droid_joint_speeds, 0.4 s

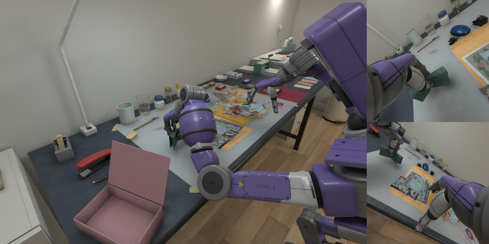R joints 152 38 -73 127 -96 103 -93, 461 -68 173, 0 0 -100, 100 0 0, 96, tips 15 -12 123, 21 106 124, 4 106 125, -13 107 122. L joints 109 28 -35 85 37 -101 32, 686 199 72, -5 0 -100, -99 -10 5, 0, tips 16 -40 124, 21 -55 125, 4 -55 125, -12 -50 122. Torso joints 177. Camera 176 649 526, 62 -60 -51, -71 -71 -4

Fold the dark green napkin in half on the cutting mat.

[-0.01, 0.00, 0.00, 0.00, -0.01, 0.00, 0.00, 0.00, 0.000, 0.000, 0.000, 0.000, 0.000, 0.000, 0.000, 0.000, 0.000, 0.000, 0.000, 0.000, 0.18, 0.19, -0.22, 0.07, 0.68, -0.43, 0.18, 1.00, -0.002, 0.007, 0.003, 0.000, -0.002, 0.000, 0.000, 0.000, 0.000, 0.000, 0.000, 0.000, 0.002]
